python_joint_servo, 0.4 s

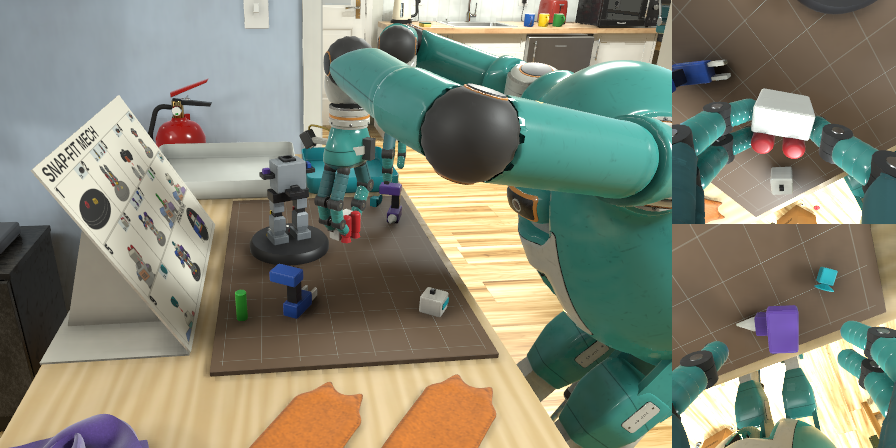R joints 113 76 -62 132 -72 94 9, 372 -169 943, -1 0 -100, -27 -96 0, 82, tips 0 -50 145, 12 49 147, -12 48 147. L joints 122 59 -73 106 -76 95 -50, 472 101 951, 0 1 -100, -58 -81 -1, 33, tips 0 24 145, 12 -26 146, -12 -26 146. Torso joints 379. Base. Camera 512 914 1302, -2 -91 -41, -100 2 1
right.servo_j([1.967, 1.330, -1.085, 2.299, -1.250, 1.644, 0.152])
right.gripper.move(0.082)
right.move_thumb(0.000, -0.050, 0.145)
right.move_index(0.012, 0.049, 0.147)
right.move_middle(-0.012, 0.048, 0.147)
left.servo_j([2.122, 1.032, -1.275, 1.856, -1.323, 1.650, -0.879])
left.gripper.move(0.033)
left.move_thumb(0.000, 0.024, 0.145)
left.move_index(0.012, -0.026, 0.146)
left.move_middle(-0.012, -0.026, 0.146)
torso.move(0.379)
base.move(0.000, 0.000, 0.000)

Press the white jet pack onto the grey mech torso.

right.servo_j([1.968, 1.330, -1.084, 2.299, -1.249, 1.645, 0.152])
right.move_middle(-0.012, 0.049, 0.147)
left.servo_j([2.171, 0.927, -1.253, 1.685, -1.323, 1.712, -1.105])
left.gripper.move(0.018)
left.move_thumb(0.000, -0.007, 0.131)
left.move_index(0.012, -0.001, 0.138)
left.move_middle(-0.012, -0.002, 0.138)
